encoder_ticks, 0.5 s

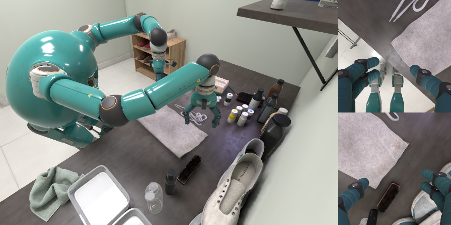R joints 109 63 -50 64 78 -106 34, 655 -331 141, 6 -4 -100, 98 -18 7, 86, tips 0 -52 146, 12 51 146, -12 51 147. L joints 134 32 -78 82 -76 92 -13, 496 -68 140, 0 -1 -100, -5 -100 1, 50, tips 0 34 146, 12 -33 147, -12 -33 147. Torso joints 319. Camera 493 -758 598, 6 73 -68, 100 -6 2
3293,2767,1475,2777,2939,840,2437,86,0,-52,146,12,51,146,-12,51,147,3574,2417,1160,2984,1185,3095,1900,50,0,34,146,12,-33,147,-12,-33,147,319

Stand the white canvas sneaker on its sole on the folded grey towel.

3324,2864,1475,2741,2846,886,2500,86,0,-52,146,12,51,146,-12,51,147,3614,2559,1199,3136,1261,3146,1978,50,0,34,146,12,-33,147,-12,-33,147,319
